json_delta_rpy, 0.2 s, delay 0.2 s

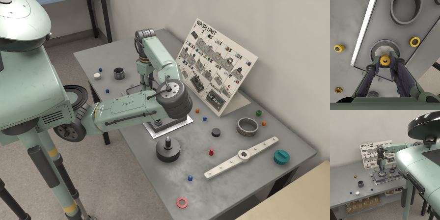R 587 159 78, 0 0 -100, -90 -44 0, 23. Base. Camera 189 -690 824, 36 63 -69, 87 -50 0

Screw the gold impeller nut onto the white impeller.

{"arm": {"position": {"x": 0.4, "y": 0.1, "z": -0.1}, "rotation": {"roll": -0.2, "pitch": -0.4, "yaw": -0.2}, "grip": 0.32}}
